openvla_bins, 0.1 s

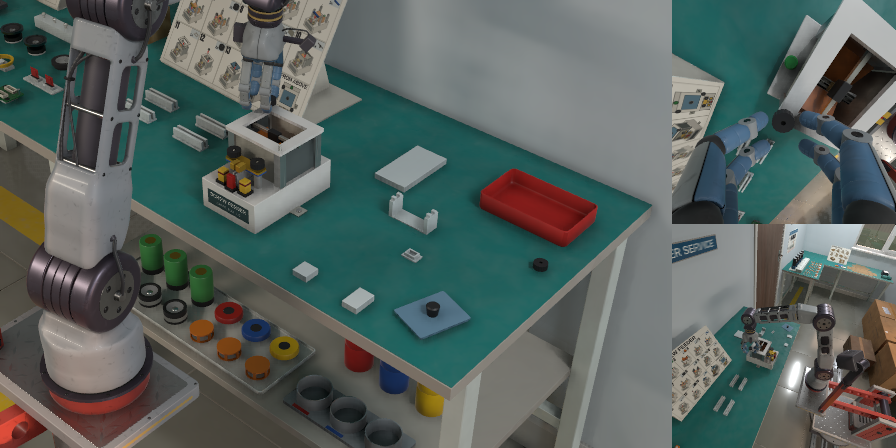R -135 -227 1895, -9 79 60, -18 58 -80, 34, tips 19 -25 147, 18 25 146, -18 25 147, -18 -25 147. Base. Camera 1100, 2 -80 -59

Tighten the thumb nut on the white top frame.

127 128 128 128 124 125 69 128 128 128 128 128 128 128 128 128 128 128 128 128 128 128
